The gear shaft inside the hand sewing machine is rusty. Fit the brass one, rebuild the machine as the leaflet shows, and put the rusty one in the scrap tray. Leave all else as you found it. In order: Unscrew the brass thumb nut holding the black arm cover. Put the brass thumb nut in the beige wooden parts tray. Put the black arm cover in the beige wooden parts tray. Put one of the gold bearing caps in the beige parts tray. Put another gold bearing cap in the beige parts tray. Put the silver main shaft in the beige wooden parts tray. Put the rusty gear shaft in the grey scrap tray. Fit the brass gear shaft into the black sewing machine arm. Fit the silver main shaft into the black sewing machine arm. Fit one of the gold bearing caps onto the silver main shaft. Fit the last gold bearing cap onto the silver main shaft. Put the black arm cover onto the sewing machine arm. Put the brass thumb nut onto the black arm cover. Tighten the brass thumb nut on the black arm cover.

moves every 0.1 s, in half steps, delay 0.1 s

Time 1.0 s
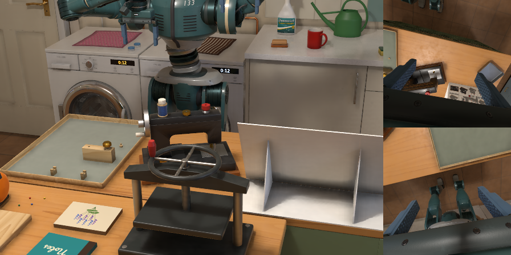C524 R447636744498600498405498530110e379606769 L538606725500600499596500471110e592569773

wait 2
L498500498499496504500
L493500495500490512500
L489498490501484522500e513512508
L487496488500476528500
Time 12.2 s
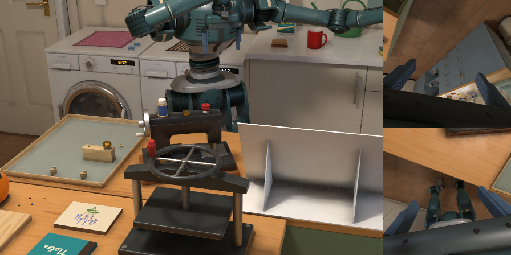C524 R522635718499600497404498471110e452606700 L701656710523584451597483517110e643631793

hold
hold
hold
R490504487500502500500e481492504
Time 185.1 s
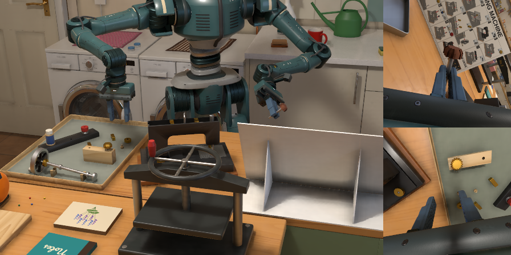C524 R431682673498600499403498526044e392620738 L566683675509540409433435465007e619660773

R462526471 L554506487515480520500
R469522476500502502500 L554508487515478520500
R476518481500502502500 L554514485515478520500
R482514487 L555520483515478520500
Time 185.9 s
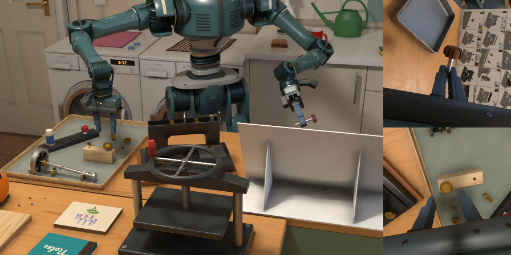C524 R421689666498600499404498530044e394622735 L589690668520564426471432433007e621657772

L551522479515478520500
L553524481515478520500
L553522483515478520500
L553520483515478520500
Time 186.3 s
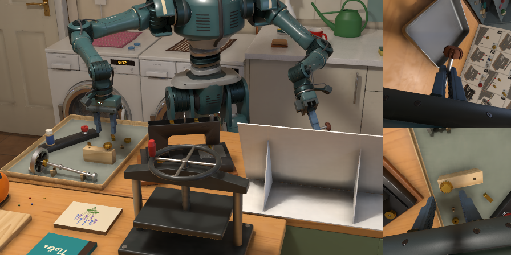C524 R421689666497600498404498530044e394622735 L601695664520576438493438422007e620655768

L551518483515480520500
L549520482515480520500
L542518485514482518500
L536514491512484516500
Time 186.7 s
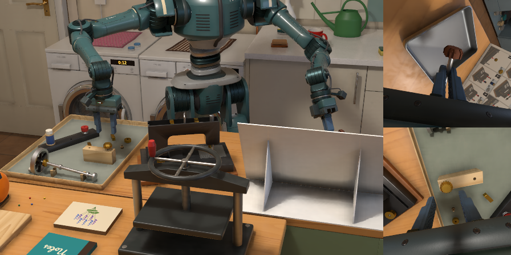C524 R421689666497600498404498530044e394622735 L612700660516585450514448416007e617653763

L527510494509488511500
L519506494505490507500
L508502497
hold
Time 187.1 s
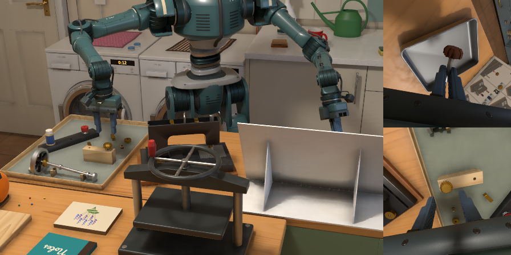C524 R421689666497600498404498530044e394622735 L617702659513589456526454415007e614650759

L502498500500500500500
L502500500
hold
hold
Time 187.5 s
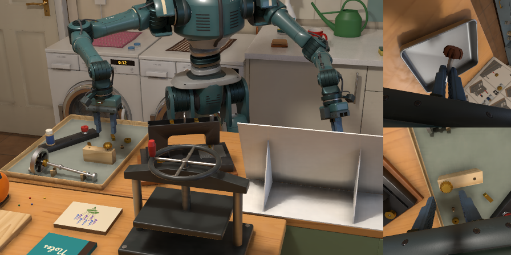C524 R421689666497600498404498530044e394622735 L617702659513589456526454415007e614650759

L499508496
L497518492
L496528487
L496534483
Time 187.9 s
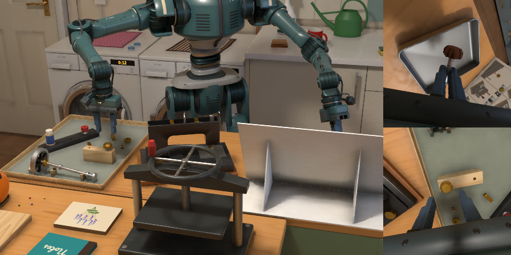C524 R421689666497600498404498530044e394622735 L617704657513589456526454415007e612650758

L498532484
L498528484
L500522488
L501514492
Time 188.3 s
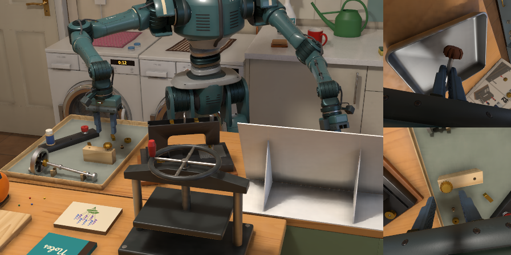C524 R421689666497600498404498530044e394622735 L616711654513589456526454415007e606651754

L503506496
hold
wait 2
L500504500
L500506500
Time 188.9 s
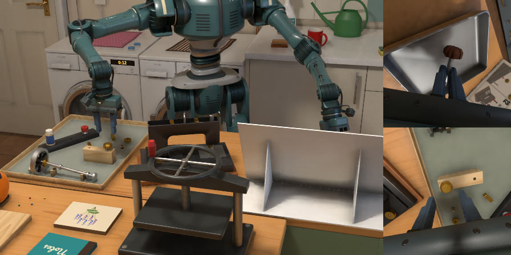C524 R421689666497600498404498530044e394622735 L617713653513589456526454415007e604650752

L498508500
L498508500
L498508500
L500508502
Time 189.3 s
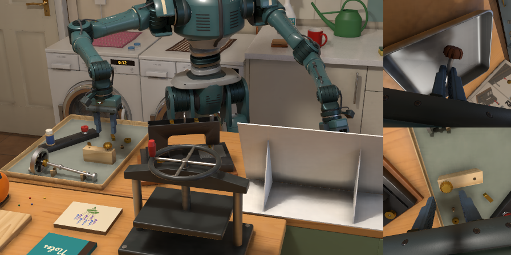C524 R421689666497600498404498530044e394622735 L616714653513589456526454415007e603651752

hold
hold
hold
L500502500
L500504498
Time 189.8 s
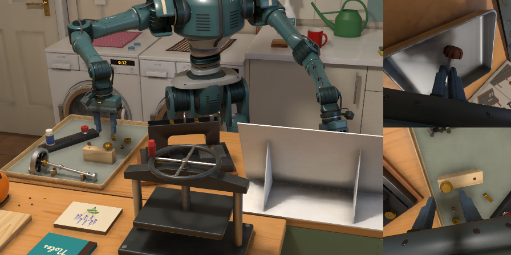C524 R421689666497600498404498530044e394622735 L616715653513589456526454415007e603651752

hold
hold
L500500500
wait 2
L500500500500500500514
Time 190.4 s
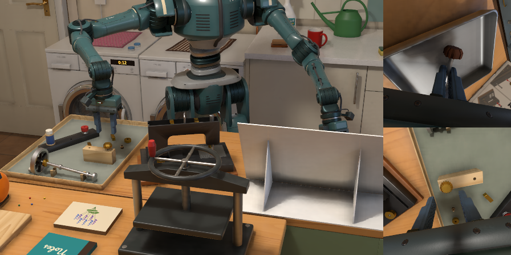C524 R421689666497600498404498530044e394622735 L616716653513589456526454415007e602651751

L500500500500500500504
hold
hold
L500500500500500500508
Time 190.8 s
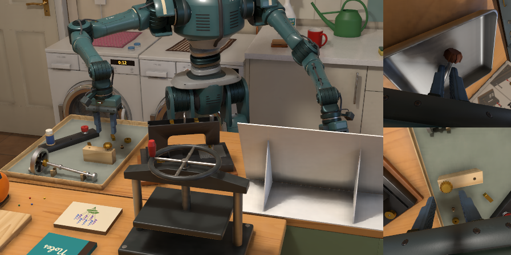C524 R421689666497600498404498530044e394622735 L616716653513589456526454415011e602651751

L500498500
L500498502500500500508
L500498500
L500494502500500500506
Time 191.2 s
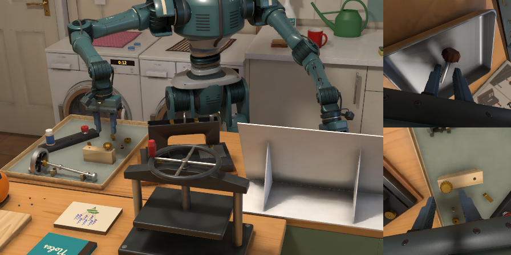C524 R421689666497600498404498530044e394622735 L616716653513589456526454415025e603651751

L497484506
L494476511500500500508
R500500500 L494468513
L494456515500500500511e536492519
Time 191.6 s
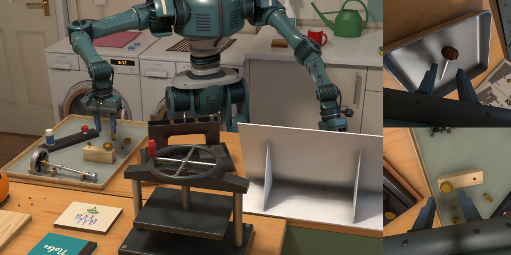C524 R421689666497600498404498530044e394622735 L616713654513589456526454415035e606652754

L493442519
L496450518
L497476510
hold
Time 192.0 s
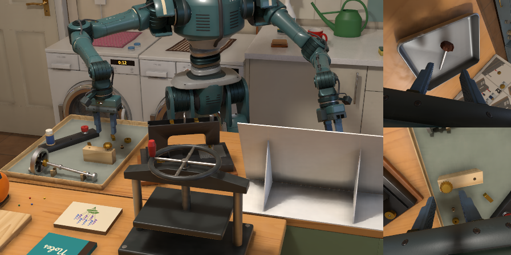C524 R421689666497600498404498530044e394622735 L615702658513589456526454415050e613650758

L500500498
hold
hold
hold
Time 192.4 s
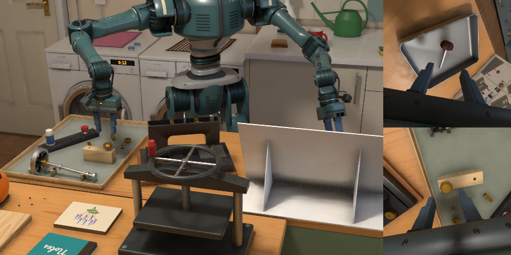C524 R421689666497600498404498530044e394622735 L614702658513589456526454415050e613650758

L493494505499504496506
L485484510495510489508
R500500500 L474476515490516481500
L464472515487522478506
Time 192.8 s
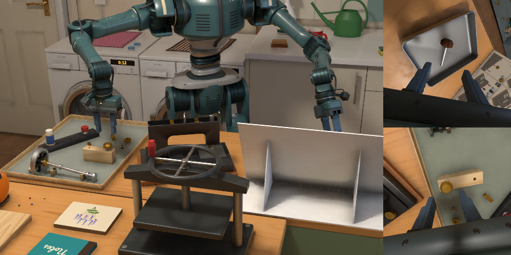C524 R421689666497600498404498530044e394622735 L612699660515587453519451415058e615650760

L459470519487524476500
L459470519487522474505
L457470520487522474500
L457470520487522476505
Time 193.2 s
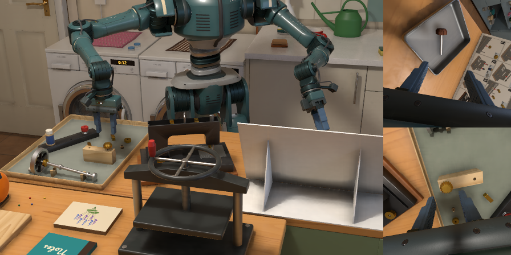C524 R421689666497600498404498530044e394622735 L603692663522578442494441419069e619652765

L459470521487524476500
L461470521487524476506
L461468523487522474500
L459466523487522474505
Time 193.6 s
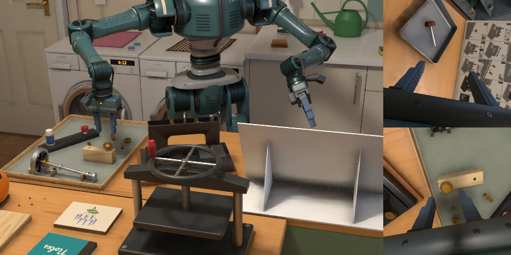C524 R421689666497600498404498530044e394622735 L594686668524567430470437429080e622652769

L457468522489522476500
L459470521487522476504
L457474518487524476500
L455478520487524474500
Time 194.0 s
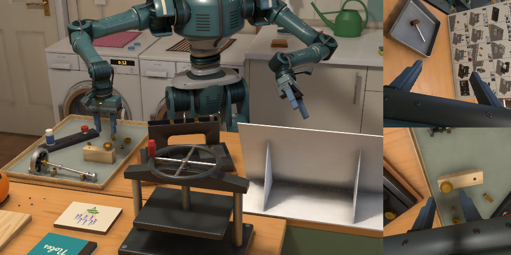C524 R421689666497600498404498530044e394622735 L585679673523556420447438441089e624651771

L455478520487522474500
L453482520487522476505
L449484519487522476500
L447486517487524474500
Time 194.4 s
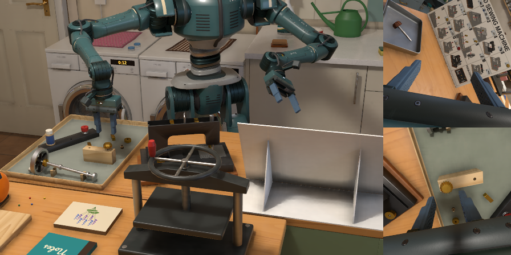C524 R421689666497600498404498530044e394622735 L574674678518544412428445458094e625652772

L450484515487524474500
L451482518487522476504
L449484519487522476500
L447486521487524476500
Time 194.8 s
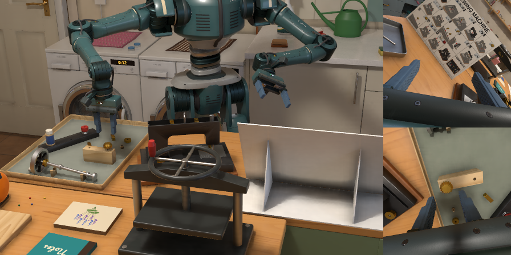C524 R421689666497600498404498530044e394622735 L563671682510532406413458476098e624652771

L449488519487524476500
L449488517487522476504
L447488517487522474500e494492485
L445488519487524474500
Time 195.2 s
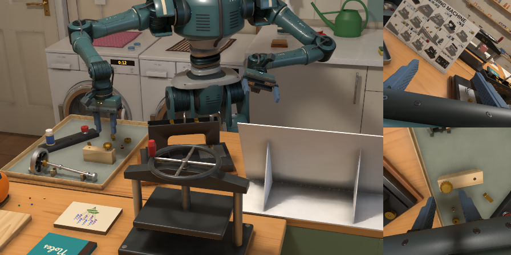C524 R421689666497600498404498530044e394622735 L552668686499522403404473495102e623652769

L447488519487524476500
L449490521487522476504
L449490521487522476500
L448490523487524476500
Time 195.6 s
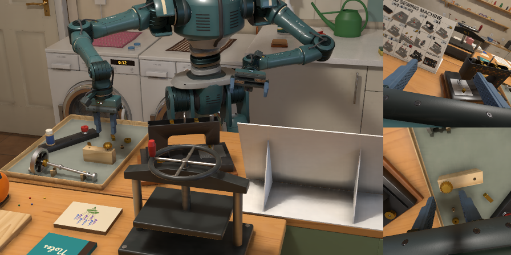C524 R421689666497600498404498530044e394622735 L540666691485514402401492514106e621651766

L448488523487524476500
L451486522487522476504
L455486516489520478500
L462490515490518481500
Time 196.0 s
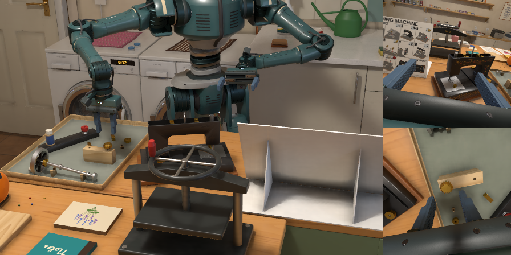C524 R421689666497600498404498530044e394622735 L529663696471509405405512530110e620649763

L472492512492514485500
L481496510495510491500
L489498505499504496500
hold
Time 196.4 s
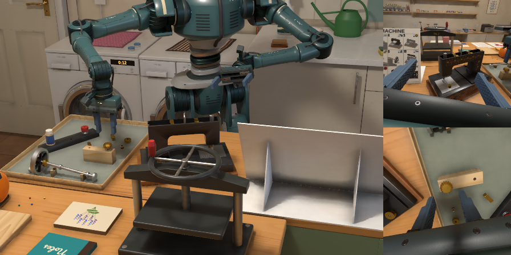C524 R421689666497600498404498530044e394622735 L523662698463507407410523538110e619647761

L500500500500500500500
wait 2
R500506500
R500510500500500500503
R502516498
